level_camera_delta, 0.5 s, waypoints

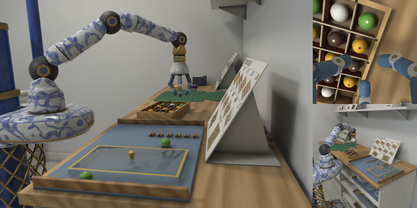R 109 208 1325, 1 100 0, 80 -1 -60, 43, tips 0 -29 147, 25 15 146, -26 15 147. Base. Camera 307, -1 19 98, 100 4 0

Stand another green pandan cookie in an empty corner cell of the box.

R462497301499477500501t500500500i500500500m500500500 B500500500
